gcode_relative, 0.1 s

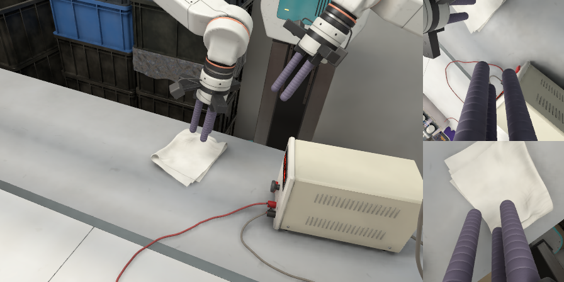R 546 -152 90, 9 -13 -99, 6 -99 14, 28. L 510 9 225, 28 -37 -88, -73 52 -45, 20. Camera 1152 67 569, -75 -24 -62, -36 93 8

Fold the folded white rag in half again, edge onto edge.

T1 G91 G1 X8.4 Y2.8 Z-2.1 A2.5 B1.7 C2.4 S25.9
T2 G91 G1 X-2.8 Y-9.3 Z-11.7 A0.0 B0.0 C-0.3 S20.2
